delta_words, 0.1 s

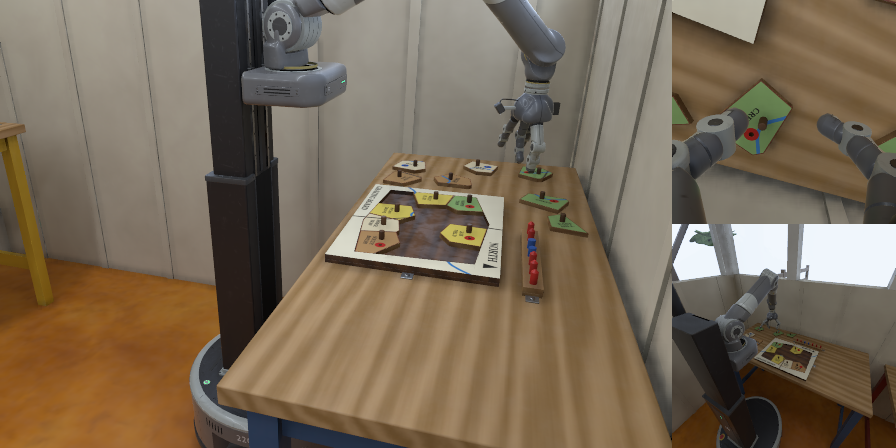R 508 405 1401, -1 100 0, -2 0 100, 61, tips 0 -44 176, 30 123 158, 0 40 178, -30 124 157. Base. Camera 517, 0 39 92, 100 -1 0

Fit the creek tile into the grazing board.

R right 31 down 21 near 17 ccw 2 close 9t500505500i500502499m500495500r500501499 B500500500
